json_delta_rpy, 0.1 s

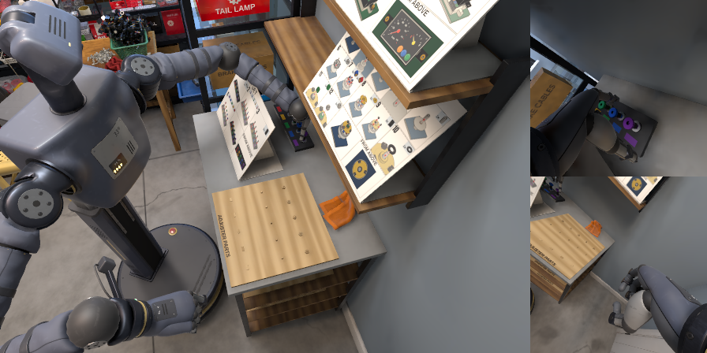R 441 -300 352, 0 0 -100, 76 65 0, 11, tips 17 28 107, 17 66 108, 6 43 74, -10 40 66, -21 39 60. L 511 559 94, 0 0 -100, 5 -100 0, 96, tips 15 13 123, 24 -105 125, 6 -106 125, -10 -40 66, -21 -39 59. Base. Camera 661 -401 1082, -19 55 -81, 95 31 -1

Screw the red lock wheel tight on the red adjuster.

{"left": {"grip": 0.93, "thumb": {"thumb_x": 0.1, "thumb_y": -13.9, "thumb_z": 1.9}, "index": {"index_x": 0.6, "index_y": 10.4, "index_z": 1.8}, "middle": {"middle_x": 0.1, "middle_y": 8.4, "middle_z": 0.2}}}
